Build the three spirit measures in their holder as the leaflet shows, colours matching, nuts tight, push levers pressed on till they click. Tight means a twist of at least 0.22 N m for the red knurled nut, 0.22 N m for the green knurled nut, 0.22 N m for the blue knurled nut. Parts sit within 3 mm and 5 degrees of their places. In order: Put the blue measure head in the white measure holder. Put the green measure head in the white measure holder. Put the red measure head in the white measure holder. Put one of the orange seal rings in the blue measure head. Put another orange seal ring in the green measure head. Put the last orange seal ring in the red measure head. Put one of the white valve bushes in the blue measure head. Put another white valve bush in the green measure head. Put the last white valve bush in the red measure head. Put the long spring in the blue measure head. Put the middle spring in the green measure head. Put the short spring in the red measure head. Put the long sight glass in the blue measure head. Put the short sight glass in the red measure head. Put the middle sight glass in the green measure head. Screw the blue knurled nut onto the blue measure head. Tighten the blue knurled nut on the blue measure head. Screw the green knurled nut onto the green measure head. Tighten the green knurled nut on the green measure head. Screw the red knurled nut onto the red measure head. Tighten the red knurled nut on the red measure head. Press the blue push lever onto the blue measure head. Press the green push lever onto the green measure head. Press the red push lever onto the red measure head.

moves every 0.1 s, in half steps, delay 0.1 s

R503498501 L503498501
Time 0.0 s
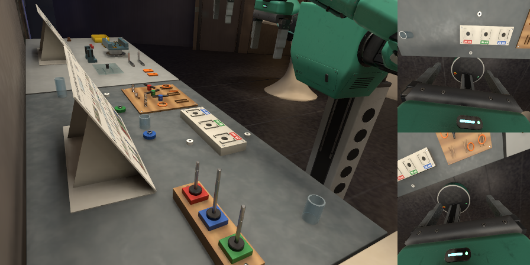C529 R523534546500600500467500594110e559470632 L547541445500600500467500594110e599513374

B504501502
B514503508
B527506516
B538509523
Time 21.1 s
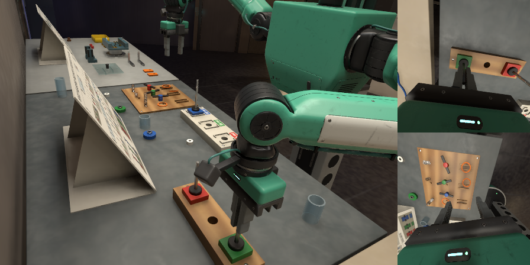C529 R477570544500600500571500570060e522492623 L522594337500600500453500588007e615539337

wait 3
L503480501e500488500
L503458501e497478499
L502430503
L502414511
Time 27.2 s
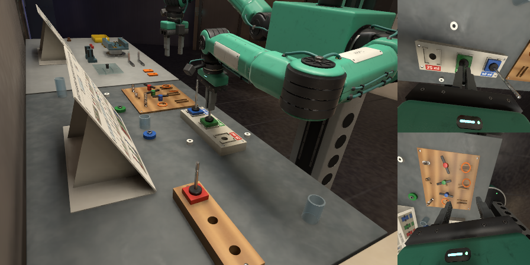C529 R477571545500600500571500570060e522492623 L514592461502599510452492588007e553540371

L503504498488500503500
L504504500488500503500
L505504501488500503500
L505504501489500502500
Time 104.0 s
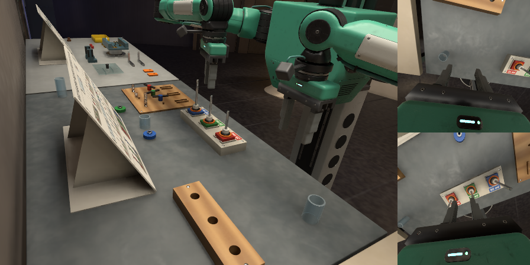C529 R508572457500600500477500597032e471526541 L555571382500600500453500588057e634532336

R413534582
R413534582
R412532583
R411532581
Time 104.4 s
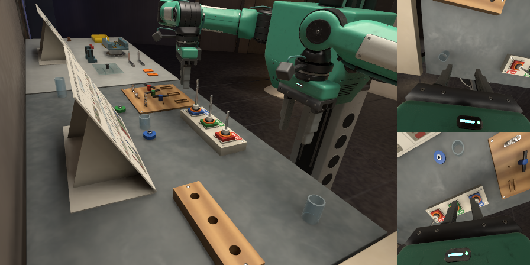C529 R489579474500600500477500597032e472533565 L555571382500600500453500588057e634532336

R412532580e525512581
R413532582e526508575
R413530582
R422530576
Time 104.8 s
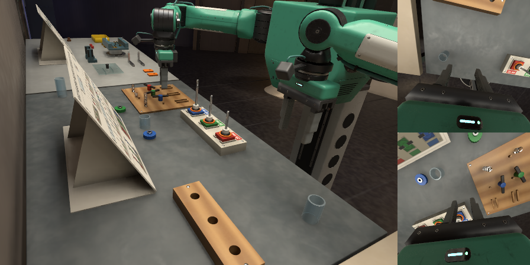C529 R470586491500600500477500597032e477536584 L555571382500600500453500588057e634532336

R432528566
R451522547
R471510529
R487502513
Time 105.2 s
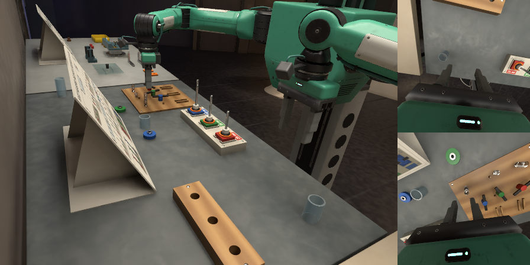C529 R455592504501600500477500597032e482538594 L555571383500600500453500588057e634532336

hold
hold
hold
hold
hold
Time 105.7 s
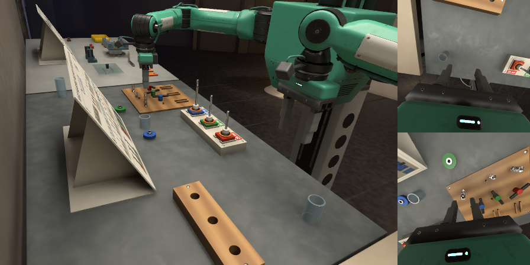C529 R453593506500600500477500597032e482539595 L555571382500600500453500588057e634532336

hold
R502498499
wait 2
R503498501
hold
R503500501
R500512500
R499526498
R500538500
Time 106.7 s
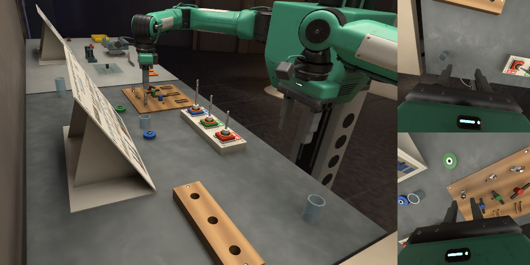C529 R453594505500600500477500597032e482539594 L555571382500600500453500588057e634532336

R503540501
R503536501
R502528499
R502514499
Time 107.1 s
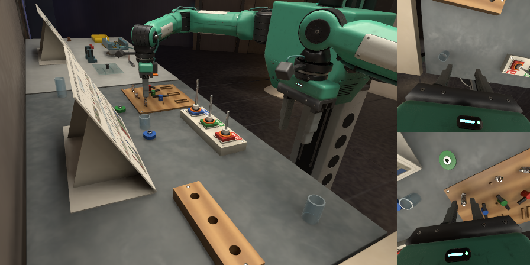C529 R453602505500600500477500597032e482542594 L555571382500600500453500588057e634532336

hold
hold
R501498502500500500489
hold
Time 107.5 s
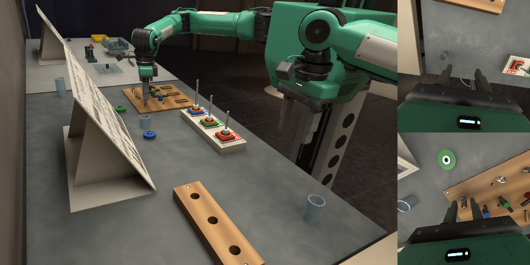C529 R453604505500600500477500597032e482543594 L555571382500600500453500588057e634532336

hold
hold
R503498501500500500479
hold
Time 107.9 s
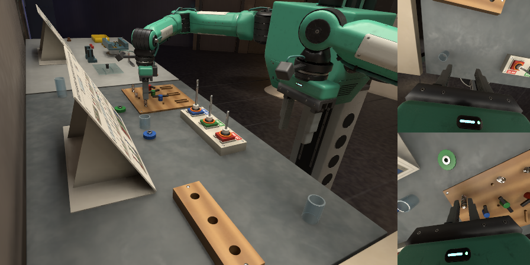C529 R453604505500600500477500597021e482543594 L555571382500600500453500588057e634532336

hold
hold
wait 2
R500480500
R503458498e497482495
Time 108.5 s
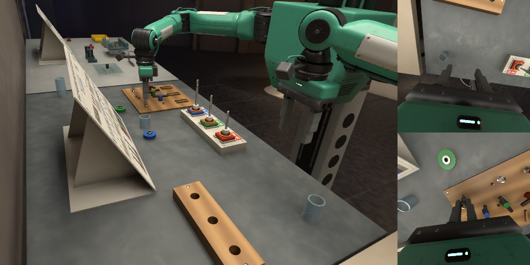C529 R453604505500600500477500597013e482543594 L555571382500600500453500588057e634532336

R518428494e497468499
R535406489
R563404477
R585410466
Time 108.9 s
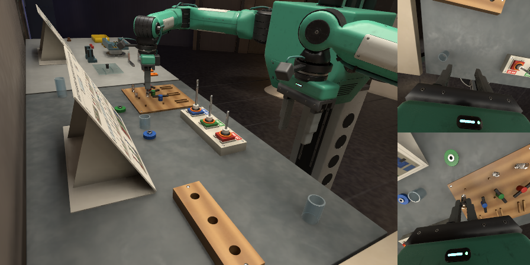C529 R457591504500600500477500597014e482537594 L555571383500600500453500588057e634533336

R596422462500500500500
R596430462
R599430460
R599430460e480460447
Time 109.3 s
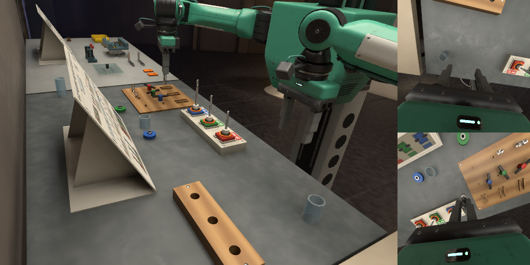C529 R476574496499600500477500597013e479531588 L555571382500600500453500588057e634532336

R597434459e480458440
R589446461e482464439
R570476470e487478450
R549506480
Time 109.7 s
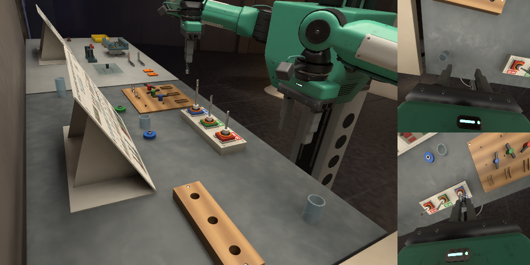C529 R495561488499600500477500597013e476523577 L555571382500600500453500588057e634532336

R527526491
R510528497
R503518501
hold
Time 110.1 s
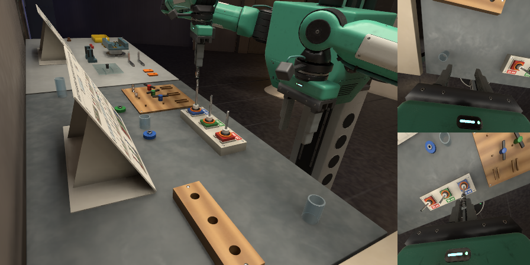C529 R502564485500600500477500597013e474523572 L555571382500600500453500588057e634532336

hold
hold
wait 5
R499500503
hold
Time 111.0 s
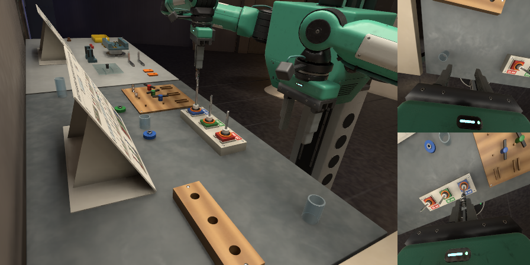C529 R502565485500600500477500597013e474524572 L555571382500600500453500588057e634532336

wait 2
R501500502
R499502503
R499504503
R499506503
R499508503
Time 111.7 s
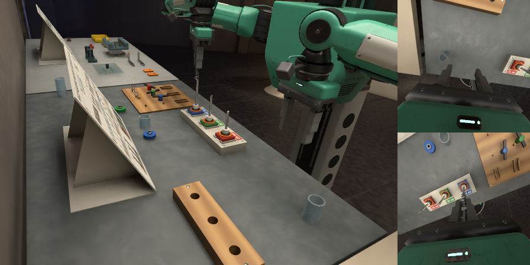C529 R502565485500600500477500597013e474524573 L555571382500600500453500588057e634532336

R499510503
R499498503
hold
hold
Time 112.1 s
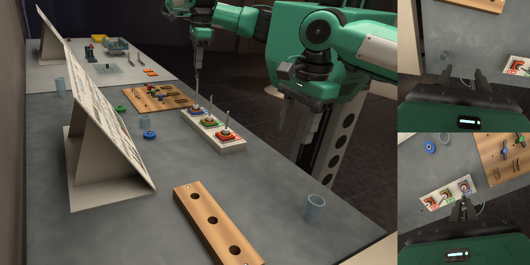C529 R501565485500600500477500597013e474524573 L555571382500600500453500588057e634532336

R504500502
hold
hold
R501494502
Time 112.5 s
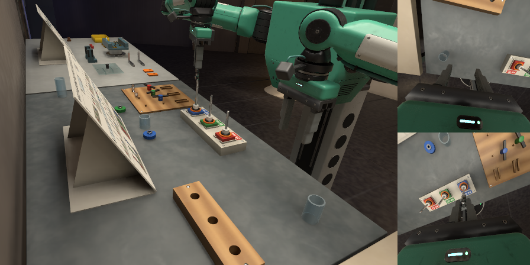C529 R502565485500600500477500597013e474524573 L555571382500600500453500588057e634532336

R501490502
hold
R501496502
hold
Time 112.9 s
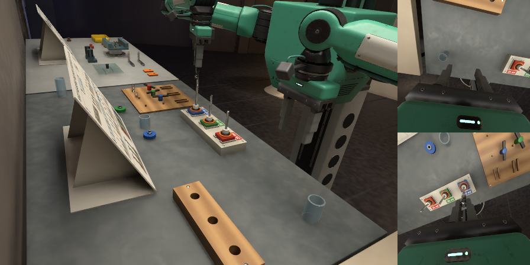C529 R501564485500600500477500597013e474524573 L555571382500600500453500588057e634532336

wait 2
R502502503
R504506502
R504508502
R501506502
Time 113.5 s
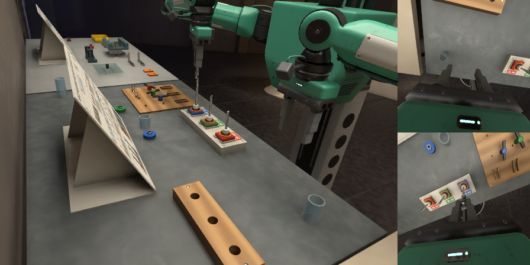C529 R502565485500600500477500597013e474524573 L555571382500600500453500588057e634532336

R501504502
hold
R501506502
R501508502
R501498502
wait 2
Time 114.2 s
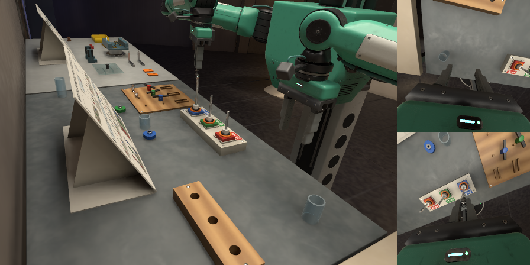C529 R502565485500600500477500597013e474525573 L555571382500600500453500588057e634532336

R501500502
hold
hold
R501494502
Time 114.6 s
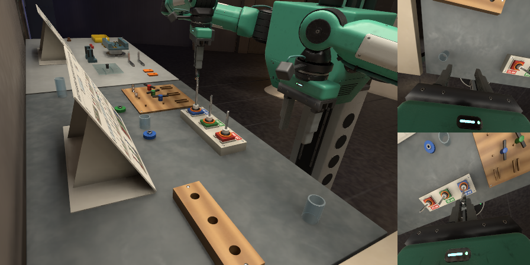C529 R502565485500600500477500597013e474525573 L555571382500600500453500588057e634532336

R501490502
hold
hold
hold
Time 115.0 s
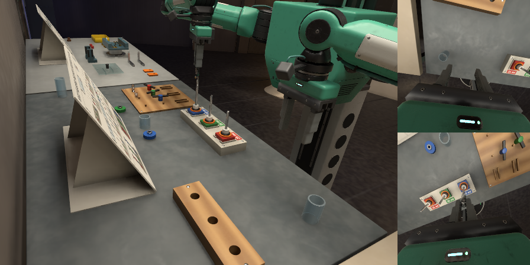C529 R502564485500600500477500597013e474524572 L555571382500600500453500588057e634532336

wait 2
R501502502
R501506502
R501508502
R501506502
R502504503
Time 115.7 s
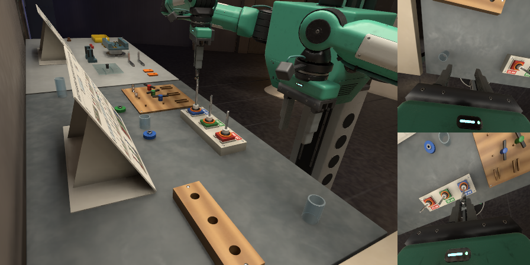C529 R501565485500600500477500597013e474525572 L555571382500600500453500588057e634532336

R502506503
R502510503
R501498502
hold
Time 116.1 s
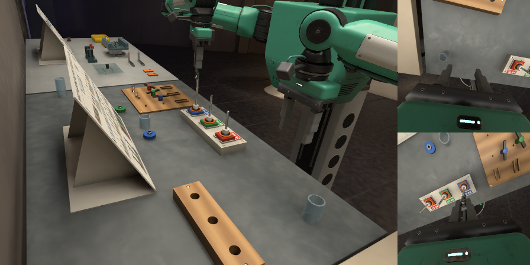C529 R502565485500600499477500597013e474525573 L555571382500600500453500588057e634532336

R501500502
hold
hold
hold
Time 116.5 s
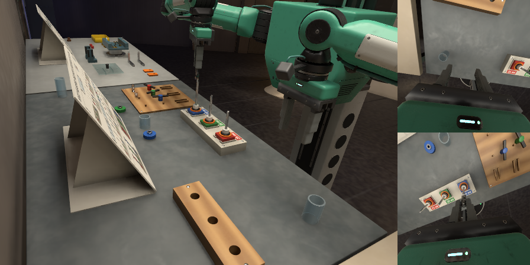C529 R502565485500600500477500597013e474525573 L555571382500600500453500588057e634532336

R501494502
R502490503
hold
hold
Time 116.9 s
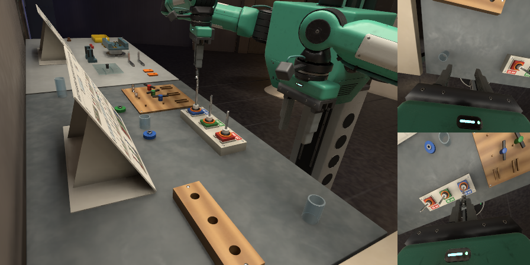C529 R502564485500600500477500597013e474525573 L555571382500600500453500588057e634532336

R501498502
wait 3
R503500501
R503506501
R503508501
R503506501
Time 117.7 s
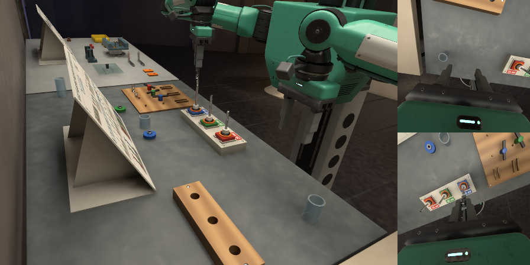C529 R502565485500600500477500597013e474525572 L555571382500600500453500588057e634532336

R501504502
R501506502
R501508502
R501500502
hold
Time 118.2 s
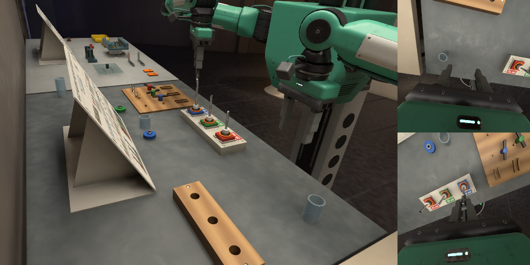C529 R502565485500600500477500597013e474525572 L555571382500600500453500588057e634532336

hold
hold
hold
hold
R501494502
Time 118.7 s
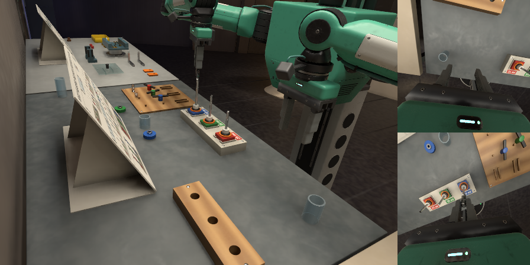C529 R502565485500600500477500597013e474525572 L555571382500600500453500588057e634532336

R501490502
hold
R503494501
hold
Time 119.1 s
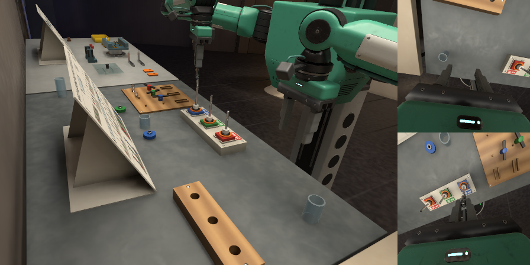C529 R502564485500600500477500597013e474525572 L555571382500600500453500588057e634532336

R501498502
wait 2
R501502502
R501506502
R502508503
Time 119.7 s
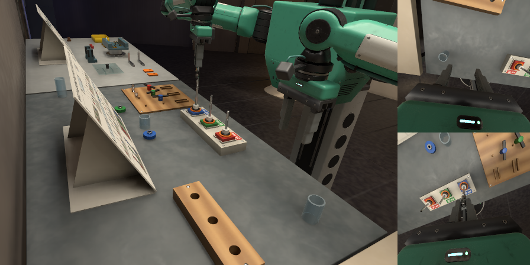C529 R502564485500600500477500597013e474525572 L555571382500600500453500588057e634532336

R502508503
R501506502
R501506502
R501508502
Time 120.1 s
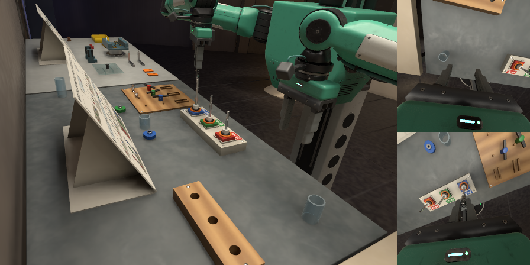C529 R502565485500600500477500597013e474525572 L555571382500600500453500588057e634532336

R501500502
hold
hold
hold
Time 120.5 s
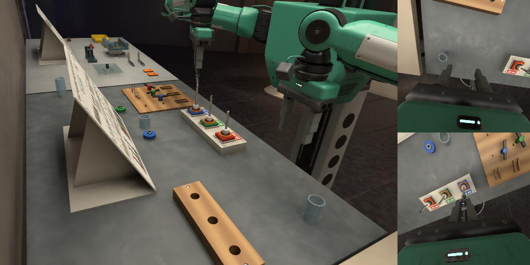C529 R502565485500600500477500597013e474525572 L555571382500600500453500588057e634532336

hold
hold
R501494502
R501490502
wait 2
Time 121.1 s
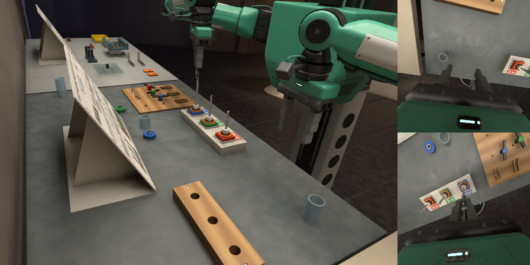C529 R502565485500600500477500597013e474525572 L555571382500600500453500588057e634532336

R502498503
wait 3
R503500501
R503506501
R501508502
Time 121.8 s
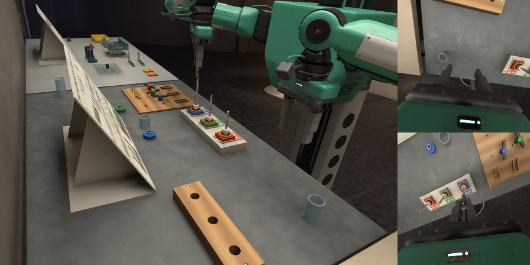C529 R502564485500600500477500597013e474525572 L555571382500600500453500588057e634532336

R502506503
R502504503
R502506503
hold
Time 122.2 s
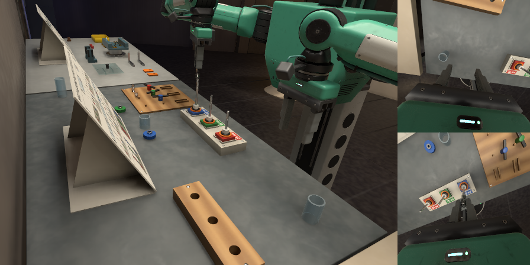C529 R502565485500600500477500597013e474525572 L555571382500600500453500588057e634532336

R501500502500500500500
hold
hold
hold
hold
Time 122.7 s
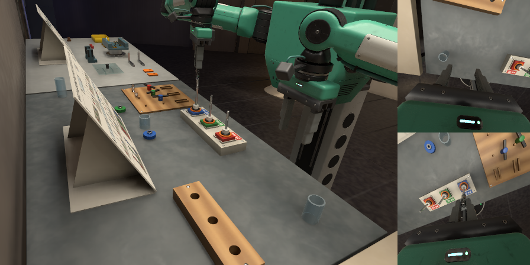C529 R502565485500600499477500597013e474526572 L555571382500600500453500588057e634532336

hold
R502498503
R502494503
R502490503
R501490502
hold
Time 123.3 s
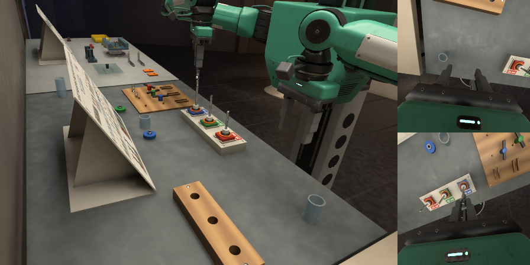C529 R502564485500600499477500597013e474525573 L555571382500600500453500588057e634532336

hold
R501500502
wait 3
R501502502
R501506502
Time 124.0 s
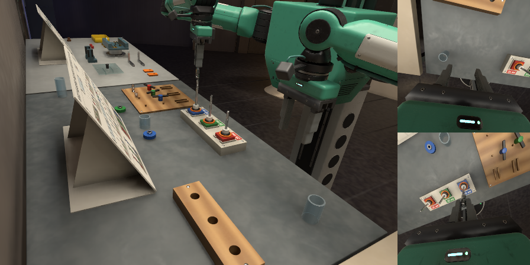C529 R502564485500600499477500597013e474525572 L555571382500600500453500588057e634532336

R500510500
R500508500
R501498502
hold
hold
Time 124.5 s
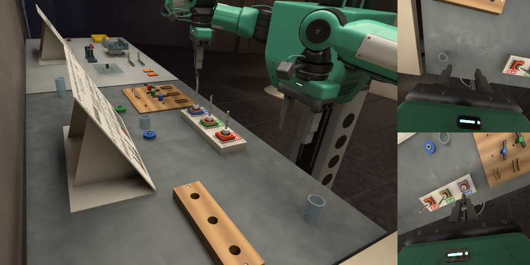C529 R502565485500600500477500597013e474526572 L555571382500600500453500588057e634532336

hold
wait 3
R503496501
R503492501
R501492502
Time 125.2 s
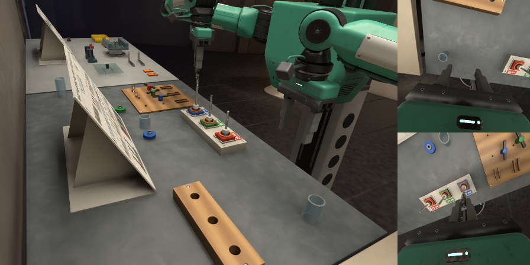C529 R502565485500600499477500597013e474526572 L555571382500600500453500588057e634532336

hold
hold
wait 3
R505500501
hold
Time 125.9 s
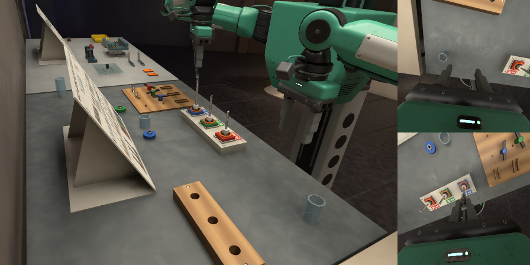C529 R502564485500600499477500597013e474525572 L555571382500600500453500588057e634532336

R507500503
hold
R504500502
R503500501
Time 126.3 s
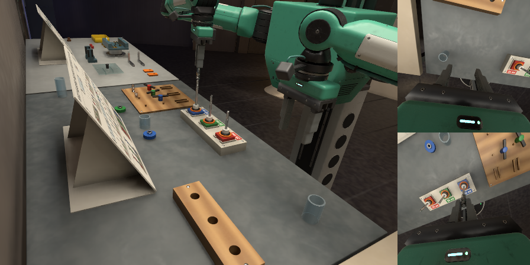C529 R502565485500600499477500597013e474525572 L555571382500600500453500588057e634532336

R503502501
R501502502
R501502502
R501504502
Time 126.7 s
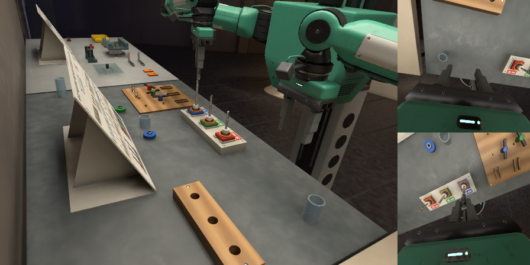C529 R503565485500600500477500597013e474526572 L555571382500600500453500588057e634532336

R501506502
R501506502
hold
hold
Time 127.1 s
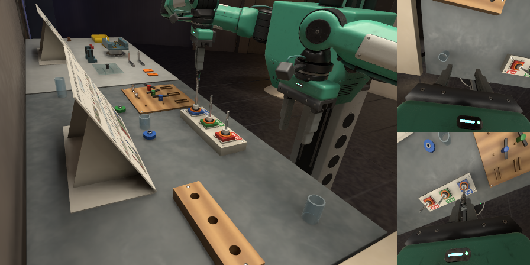C529 R502567485500600500477500597013e474526572 L555571382500600500453500588057e634532336

hold
R501514502
R501532502
R502556503
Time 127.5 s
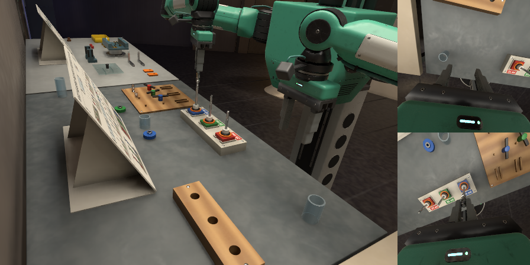C529 R503569485500600500477500597013e474527572 L555571382500600500453500588057e634532336

R502572503
R502576503
R501566502500500500500
R501546502e501518497
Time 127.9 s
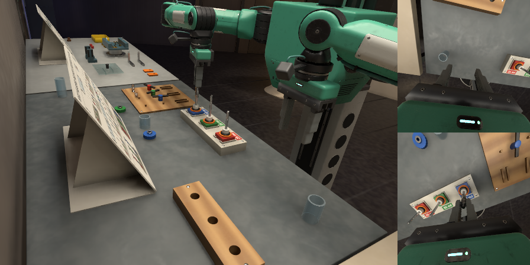C529 R503584485500600500477500597013e474535573 L555571382500600500453500588057e634532336

R500526500
hold
R503502501500500500514
R503498501500500500512
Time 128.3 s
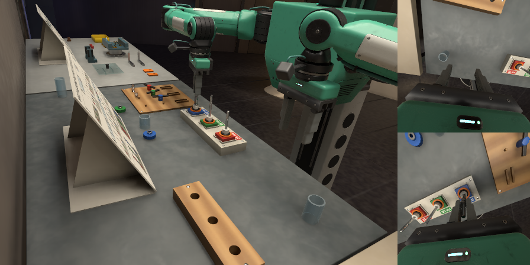C529 R502589485500600500477500597013e474538573 L555571382500600500453500588057e634532336

hold
hold
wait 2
R501480502
R500458504
